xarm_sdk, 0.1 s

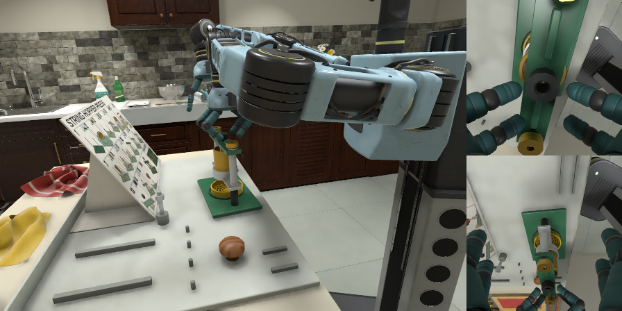R 528 -71 241, -10 24 -97, -92 -38 0, 112, tips 18 -66 131, 19 66 131, -19 66 131, -19 -66 131. L 441 103 181, 0 1 -100, -79 -61 0, 38, tips 19 27 111, 19 -27 111, -19 -26 111, -19 27 111. Base. Camera 295 754 377, 19 -92 -34, -98 -18 -4
right.set_servo_cartesian([527.6, -70.8, 240.7, -179.9, 15.0, -67.4])
right.set_gripper_position(850)
right.move_thumb(18.1, -66.3, 131.1)
right.move_index(18.6, 65.9, 131.0)
right.move_middle(-18.6, 66.0, 130.9)
right.move_ring(-18.6, -66.0, 130.8)
left.set_servo_cartesian([440.9, 102.7, 181.0, -179.8, 0.3, -52.1])
left.set_gripper_position(286)
left.move_thumb(18.6, 26.7, 111.0)
left.move_index(18.6, -27.1, 111.4)
left.move_middle(-18.6, -26.4, 111.2)
left.move_ring(-18.6, 26.7, 111.1)
base.move(0.0, 0.0, 0.0)

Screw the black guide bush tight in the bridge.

right.move_thumb(18.1, -66.2, 131.1)
right.move_index(18.6, 65.8, 131.0)
right.move_middle(-18.6, 65.6, 131.0)
right.move_ring(-18.6, -65.6, 130.9)
left.set_servo_cartesian([435.9, 95.8, 180.9, -179.7, 0.1, -26.7])
left.set_gripper_position(289)
left.move_thumb(18.6, 26.8, 111.0)
left.move_index(18.6, -27.9, 112.2)
left.move_middle(-18.6, -26.5, 110.6)
left.move_ring(-18.6, 26.8, 111.0)
